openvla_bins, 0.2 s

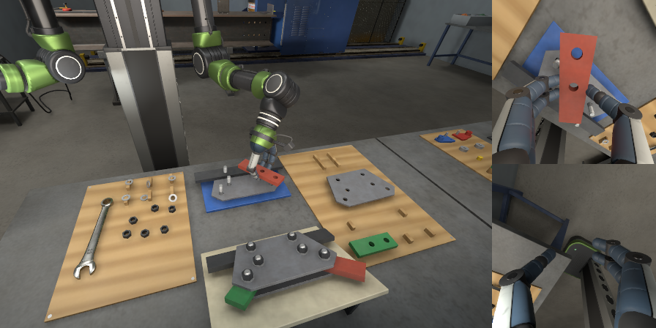R -737 28 602, -4 77 63, -78 -42 46, 55, tips 0 -37 146, 12 35 146, -12 35 146. L 43 20 691, -3 78 63, -58 50 -65, 33, tips 0 24 144, 12 -26 146, -12 -26 146. Base. Camera 537, 4 -77 -63

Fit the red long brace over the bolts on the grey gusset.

128 128 128 128 128 128 112 128 128 128 128 128 128 128 128 128 130 128 129 127 151 146 36 128 128 128 128 128 128 128 128 128 128 128 128
